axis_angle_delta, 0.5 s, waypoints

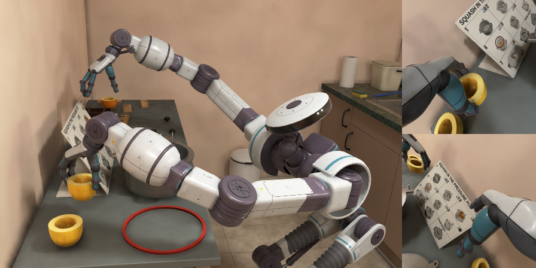R 780 -638 311, 0 0 -100, 97 26 0, 119, tips 21 -14 152, 30 130 154, 6 130 155. L 963 -132 134, 0 0 -100, -64 77 0, 87, tips 21 -6 153, 34 -115 155, 9 -114 154. Base. Camera 1144 1121 762, -41 -84 -34, -90 43 4

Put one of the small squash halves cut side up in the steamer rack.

right position: 0.0 0.0 0.0; thumb: 0.0 0.0 0.0; index: 0.0 0.0 0.0; middle: 0.0 0.0 0.0
left position: -9.6 -3.4 9.3; rotation: -0.03 -0.08 -1.00 2.0; gripper: 7.2; thumb: 0.2 -3.6 -0.4; index: -0.2 2.0 0.0; middle: 0.0 1.6 -0.2
